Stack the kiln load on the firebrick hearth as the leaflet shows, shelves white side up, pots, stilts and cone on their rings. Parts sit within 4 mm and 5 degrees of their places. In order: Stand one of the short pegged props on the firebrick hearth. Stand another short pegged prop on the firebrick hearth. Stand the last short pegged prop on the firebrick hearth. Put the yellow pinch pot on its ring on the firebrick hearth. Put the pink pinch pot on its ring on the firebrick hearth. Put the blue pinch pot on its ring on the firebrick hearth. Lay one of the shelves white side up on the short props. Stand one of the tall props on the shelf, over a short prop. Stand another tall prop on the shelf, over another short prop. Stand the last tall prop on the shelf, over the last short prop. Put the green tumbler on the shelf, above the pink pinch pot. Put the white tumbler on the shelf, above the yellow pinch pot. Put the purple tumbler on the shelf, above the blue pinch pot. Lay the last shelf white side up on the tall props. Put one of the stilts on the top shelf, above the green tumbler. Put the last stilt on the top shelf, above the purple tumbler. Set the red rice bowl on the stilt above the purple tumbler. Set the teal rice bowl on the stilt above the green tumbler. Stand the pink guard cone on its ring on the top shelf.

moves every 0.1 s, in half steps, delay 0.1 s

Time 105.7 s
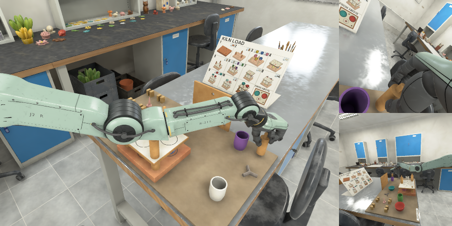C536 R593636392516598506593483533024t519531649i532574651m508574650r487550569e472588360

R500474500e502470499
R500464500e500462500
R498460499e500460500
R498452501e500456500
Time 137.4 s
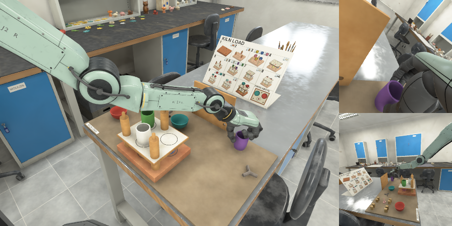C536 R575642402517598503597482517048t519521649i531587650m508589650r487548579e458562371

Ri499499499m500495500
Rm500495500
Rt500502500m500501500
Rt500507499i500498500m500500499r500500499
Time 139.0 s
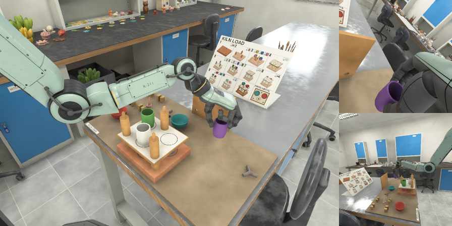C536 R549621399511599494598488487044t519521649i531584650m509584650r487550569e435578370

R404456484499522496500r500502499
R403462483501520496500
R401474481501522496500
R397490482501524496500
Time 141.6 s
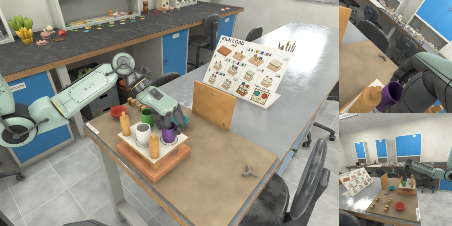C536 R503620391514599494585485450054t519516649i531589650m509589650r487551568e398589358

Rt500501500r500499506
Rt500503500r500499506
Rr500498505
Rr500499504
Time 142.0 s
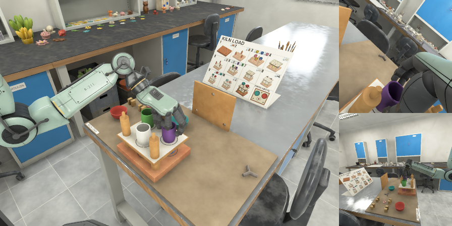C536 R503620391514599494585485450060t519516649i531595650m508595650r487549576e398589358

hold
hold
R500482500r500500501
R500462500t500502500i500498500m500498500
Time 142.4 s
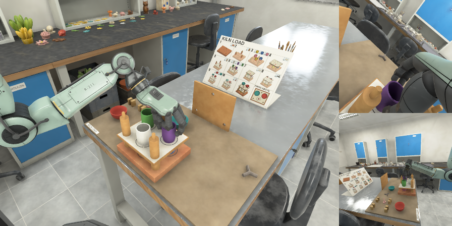C536 R503618391514599494585485450059t519517649i531595650m508595650r487549579e399589359

R503446503498494501500t500506500i500495500m500495500
R509442510494486502500t500509500i500491500m500491500
R519448522492478502500t500511500i500489500m500490500
R528458531489470505500t500511500i500489500m500489500
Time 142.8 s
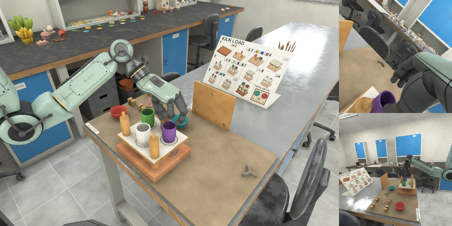C536 R505606393513599492590484459043t519525649i531587650m508587650r487549580e403588361

R533462534487466506500t500504499i500498500m500498500r500500499
R533464534488466503500i500499500m500499500r500499500
R535466535490466503500t500501500i500498500m500498500r500499500
R538468537490466503500t500501500i500498500m500498500r500500501
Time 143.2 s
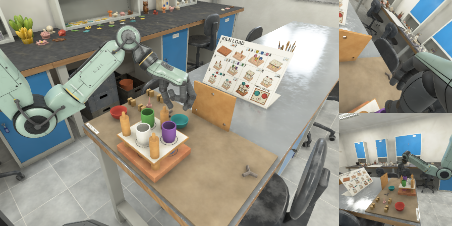C536 R512598401513598486598485486034t519530648i531582650m508583650r487548580e411586367

R543468541488466503500t500506499i499497499m500497499r500501498
R551468546490466503500t500501500i500499500m500499500r500501500
R561472553490464503500t500502500i500498500m500499500
R569476557490464501500t500504500i500497500m500498500r500500499
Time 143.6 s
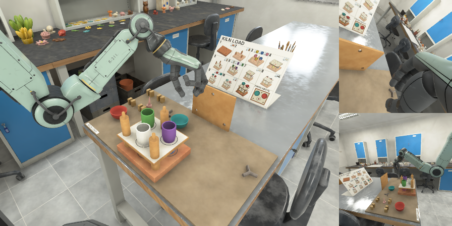C536 R522592409514597482599488510028t520533648i531580650m508580650r487549579e420583372

R576484559492466500500t500499500i499500500m501500500r500500501
R580496558492466502500t500499500i500501500
R580510554492464502500m500501500r500500501
R574520547494464500500
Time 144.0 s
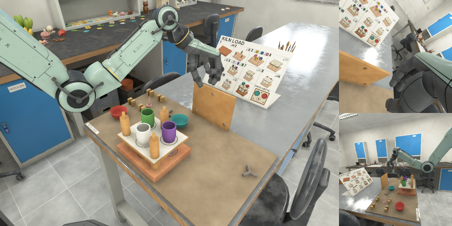C536 R539590422517596478593492537028t519533648i530579650m509580650r487549580e435576380

R568528540494466500500
R565532535492466500500
R559536531492466500500
R552542527494470500500
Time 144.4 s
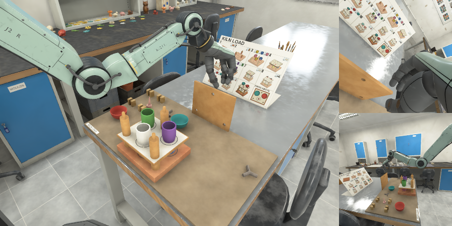C536 R556597432522594475578498563028t519533648i531579650m508580650r487549580e450565384

R536542517496480501500
R521534506500488500500
R509520502501494498500
hold
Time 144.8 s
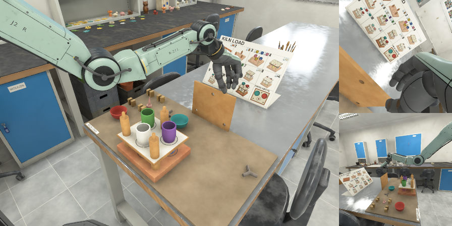C536 R562604434524594476570500571028t519533648i531579650m508580650r487549580e454561385

hold
hold
R503516497
R508530491
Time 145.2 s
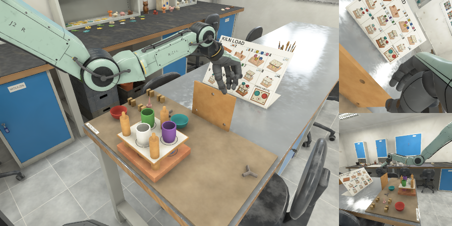C536 R562605434525594476570500571028t519533648i531579650m508580650r487549580e454561385

R509536489
R510538491501498502500t500501500i500499500m500499500
R508536491t500504500i500495500m500495500
R508530493
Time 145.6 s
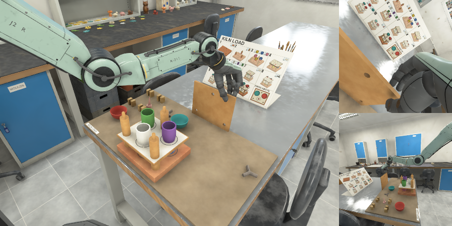C536 R564613432524594476570501572027t519533648i531579650m508580650r487549580e455561384

R505516496t500504500i500495500m500495500
Rt500503500i500495500m500495500
Rt500503500i500495500m500495500
R498500501t500503500i500495500m500495500
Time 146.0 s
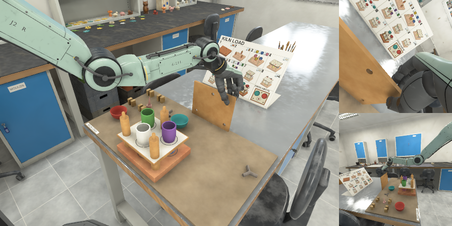C536 R565616431524594476570500572016t520538648i531572650m508573650r487549580e456560383

Rt500504500i500495500m500495500
R500500500t500504500i500495500m500495500
Rt500504500i500494500m500495500
Rt500501500i500499500m500499500
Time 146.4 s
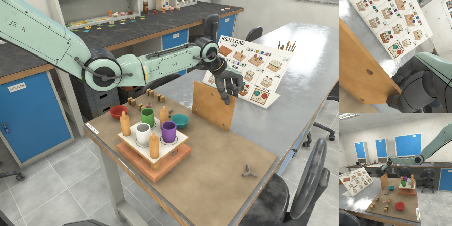C536 R565616431524594476570500572007t520541649i531567651m508567650r487549580e456561383

Rt501511497i499495498m500496498r500500498
Rt502521492i497491495m499492495r500500496
Rt503528489i497487494m499488493
Ri497487494r500500496
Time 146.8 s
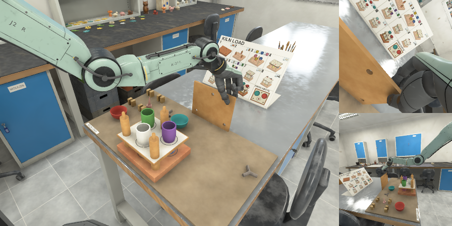C536 R565616431524594476570500572004t520543648i530567650m508567649r487549577e456561383

R500496500i497485495m499487494r500500497
R495486504r500500497
R492470509r500500497
R489452512
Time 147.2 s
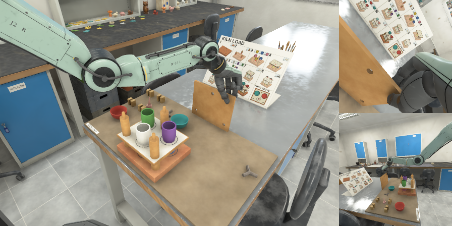C536 R564614432524594476570500572004t520543648i530566651m508566650r487549573e455561384

R487440512r500501497
R485434513
R487432512m499489494r500501497
R487432514
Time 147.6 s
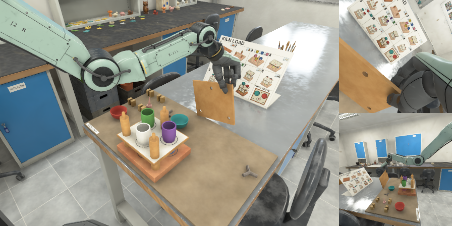C536 R561601435525594476569500572004t521542648i530566651m508565649r487550570e454561385

R489436512t501527489m499490495r500501498
R492446509
R495458506
R496476501
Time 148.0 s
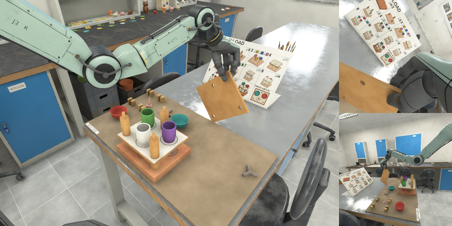C536 R560591437525594476570500572004t521542648i530566651m508564648r487551568e454560387

R498488501
hold
hold
hold
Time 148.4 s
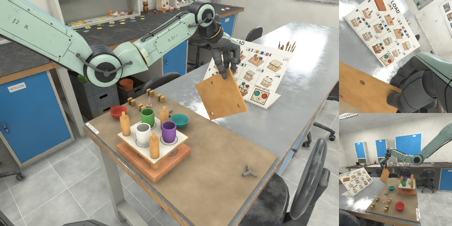C536 R559590437524594476570500572004t521542648i530566651m508565648r487551568e455559387

Rt500527489i498485493m500491496r500501499 B492500500
B479500500
B466500500
B457500500
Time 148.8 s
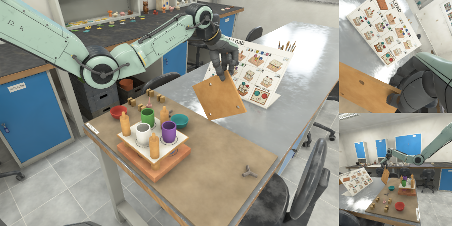C536 R556591434524594476570501572004t521542649i532565650m509565649r487552567e452559385

Rt500528489i496487495 B453500500
B456500501
B464500501
B475500500
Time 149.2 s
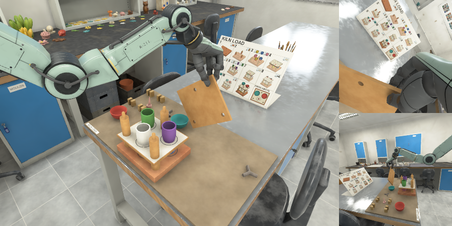C536 R539589420525594476569500572004t520542648i531566650m509565649r487552567e437559372

hold
hold
hold
hold
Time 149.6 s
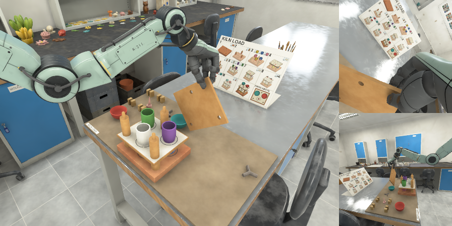C536 R537590418524594476569500572004t520542648i531566650m509565649r487552567e432559368

hold
hold
hold
hold
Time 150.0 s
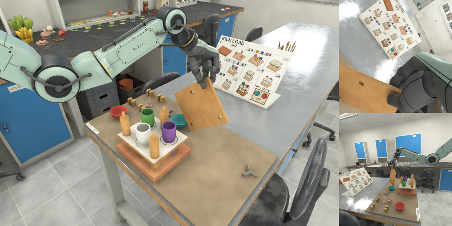C536 R536589418524594476570500572004t520542648i531566650m509565649r487552567e432559368

hold
R499482498499494498500
R500468492497488497500i497486494m498491497
R503464482494482493500
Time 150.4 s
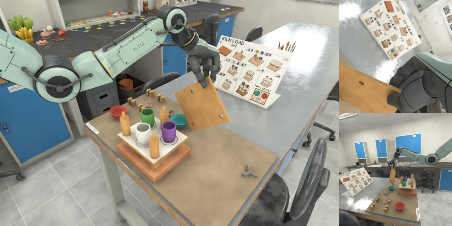C536 R537588418526594476567500574004t520542648i531566650m509565649r487552567e432560368

R507466473493474490500
R508472464490470488500
R512474455490468486500
R511474445491468484500
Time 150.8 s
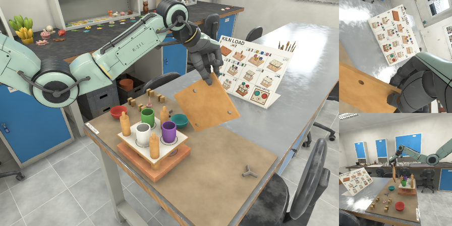C536 R540581410541588477548500588004t520542648i531566650m507566650r487552567e433561362

R511476432493468483500
R511482418493470483500
R510484407495470483500
R510492405495468483500
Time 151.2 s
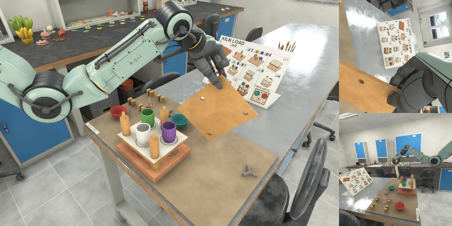C536 R543578396556581483529500596004t520542648i531566650m507566650r487552567e432564354

R510496405497468482500
R508502412497468482500
R506506421497468484500
R505514432500468485500
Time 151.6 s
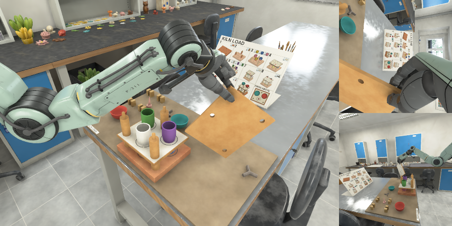C536 R546578376569572498504500600004t520543648i531565650m507566650r487552567e431568341

R503518441502468485500t500527489m500490494
R501522448502466485500
R502524451502466485500
R502528458500468487500
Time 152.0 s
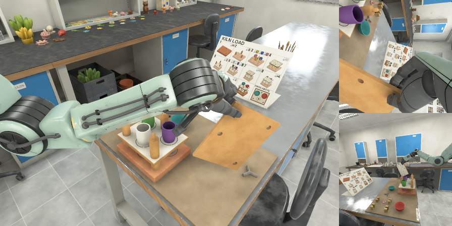C536 R547583364575564517478499598004t520543648i531565650m508566650r487552567e432567331

R501530466501470489500
R500528477502478493500
R498522486503486495500
R496512495
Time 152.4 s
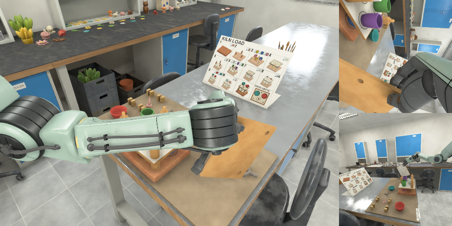C536 R548590358574558534458499591004t520543648i531565650m509567650r487552567e437563324

hold
hold
R498494499499500498500
R498496499
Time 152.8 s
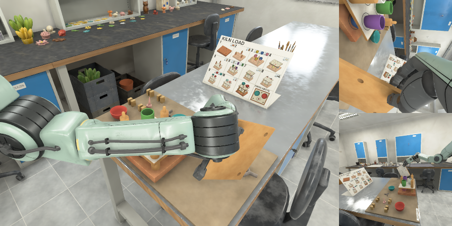C536 R548591358574558535458499591004t520543648i531565650m509567650r487552567e437562324

hold
R498496501499500498500
hold
R496494501
R496492499
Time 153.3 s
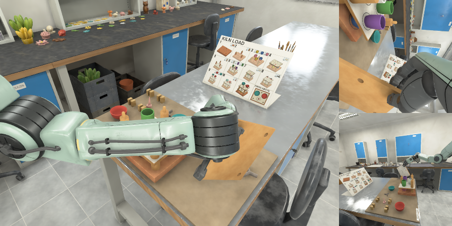C536 R548591358574558535458500591004t520543648i531565650m509567650r487552567e437562324

hold
hold
hold
R485504504
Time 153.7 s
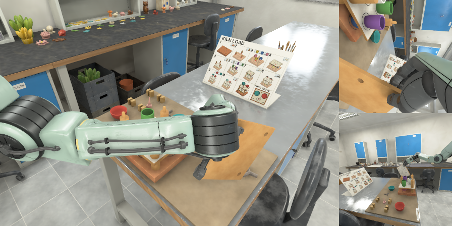C536 R548591358574558535458500591004t520543648i531565650m509567650r487552567e436563324

R472510510
R468514511
R470514511
R481516506
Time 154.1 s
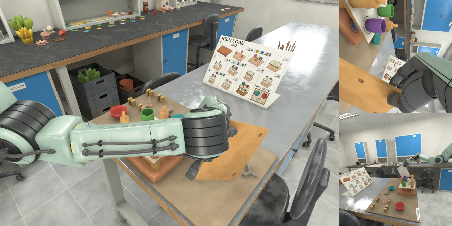C536 R543594360574558534458500591004t520543648i531565650m509566650r487552567e431568326

R494514500
R499508498
R498506499499500498500
hold
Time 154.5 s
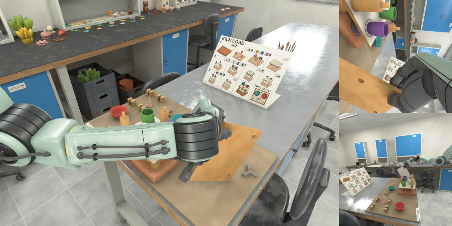C536 R541596360574557535458500591004t519543648i531565650m509567650r487552567e430568326

R502504501
R502504499
R491508492
R480510481
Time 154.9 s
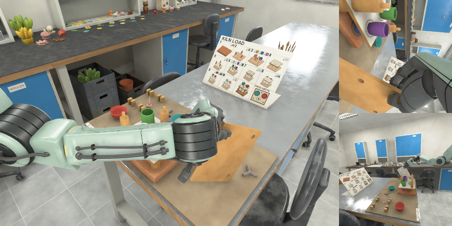C536 R541596360574557535458500591004t519543648i531565650m508566650r487552567e429568326

R469516474
R462520471
R459522468
R459524468
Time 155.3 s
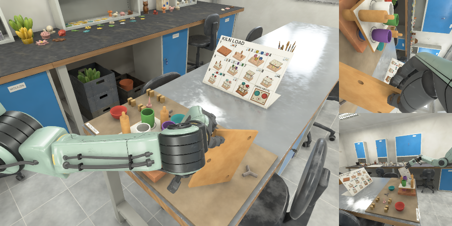C536 R533599354575557535458500591004t519542648i531565650m508566649r487552567e421574324

R460526470
R459526473
R457526475
R458526477
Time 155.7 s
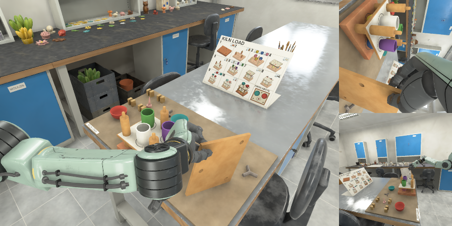C536 R525604348575556535458500591004t519542648i531565650m508566648r487552567e415577323

R466524483
R475518486499500502500
R485508492
hold
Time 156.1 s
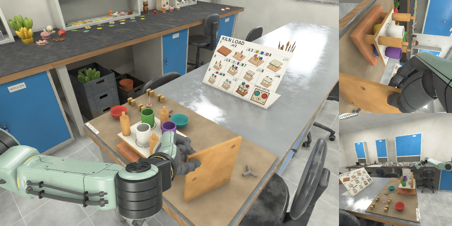C536 R518609344575556535458500591004t519542648i531565650m508566648r487552567e409580322

Rt502528489m499491497
hold
R496502499t502521492i498490496m499493498
R499502498t500507498i499496499m500497499
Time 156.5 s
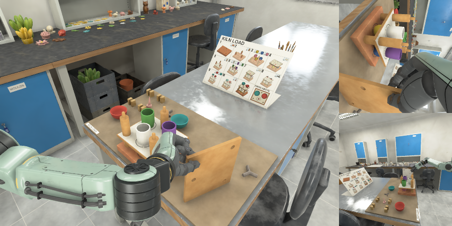C536 R518609344575556535458500591004t519543648i531566650m508566649r487552567e409580322

R502500499t500499500i500499500m500500499
Ri500501500
Rm500501500
Rt500500499i500501500m500501500
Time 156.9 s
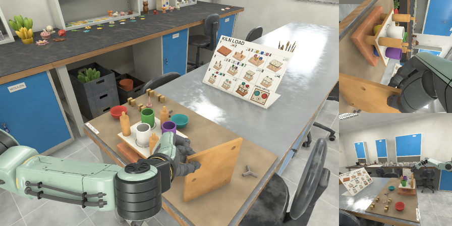C536 R518609344574557535458500591008t519540649i531567650m508567649r487552567e409580322

Rt500498500i500503500m500503500
Rt500497500i500504500m500504500
hold
Rt501500500r500499502
Ri500502500r500497507
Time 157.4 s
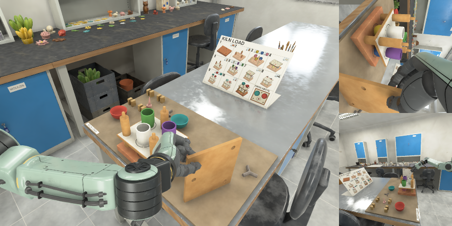C536 R518609344574557534458500591015t519537649i531571650m508571649r487552567e409580322

Rt500502500m500501501r500497509
hold
Rt500501500m500501501r500500505
Rt500499500i499502499m500502500r500500504
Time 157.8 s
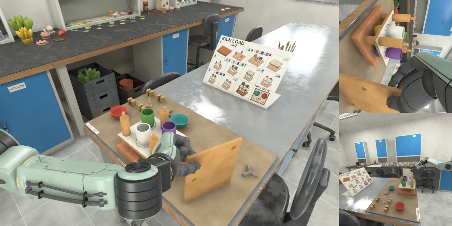C536 R518609344574557534458500591014t519539649i531573650m508572650r487549575e409580322

Rt500495500i499505500m500506500
Rt500494500i500507500m500507500
Rr500500501
hold
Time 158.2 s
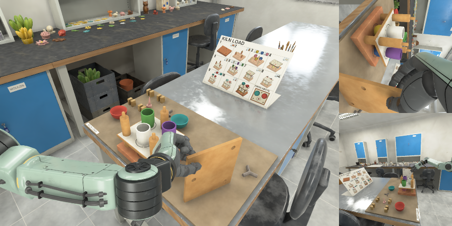C536 R518609344574557534458500591023t519535649i530577650m508577650r487549579e409580322

hold
hold
hold
hold
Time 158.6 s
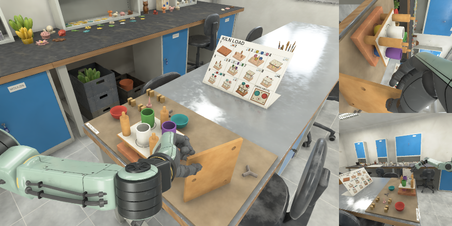C536 R518609344574557534458500591027t519533649i531580650m508579650r487549580e409580322

hold
R501502498
hold
hold
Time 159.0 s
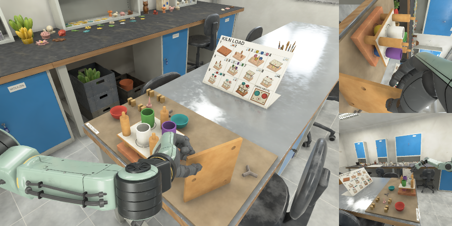C536 R518609344574557534458500591027t519533649i531580650m508579650r487549580e410580322

hold
hold
R500496500
R500482500
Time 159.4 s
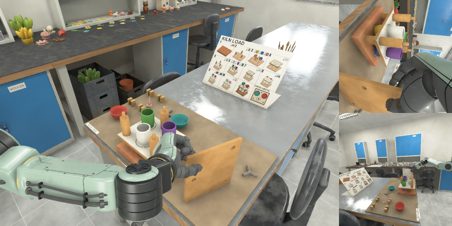C536 R518609344574557534458500591027t519533649i531580650m508579650r487549580e410580322

R498464501
R498446501500502500500
R501438502501508502500
R505442509504526507500
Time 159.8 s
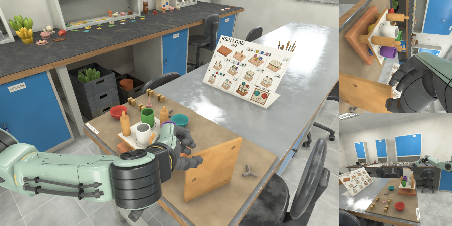C536 R518598344575558532461500592027t519533649i531580650m508579650r487549580e410580322

R508454514508544512500
R511466518510554512500
R512476519512558511500
R514482519515560510500
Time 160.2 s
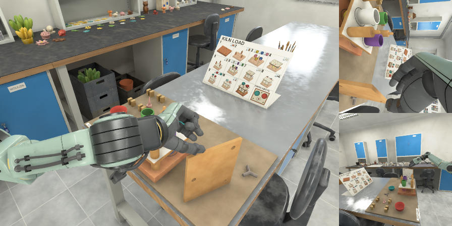C536 R521591346577563510493493599027t519533649i531580650m508579650r487549580e405582326

R516486518515560508500
R517488516514556506500
R517490514516552506500
R517492514516550504500
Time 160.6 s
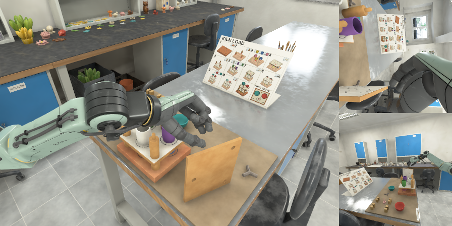C536 R524588348569570483541481589027t519533649i531580650m508579650r487549580e397585333

R517494514516548504500
R517494514515546502500
R518494513515548502500
R520496513513548502500
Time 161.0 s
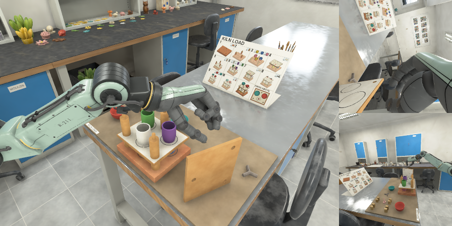C536 R528587350558575468571473565027t519533649i531580650m508579650r487549580e398585337

R520498511513548502500
R522500510512550505500
R524502510512552507500
R524502510513556509500
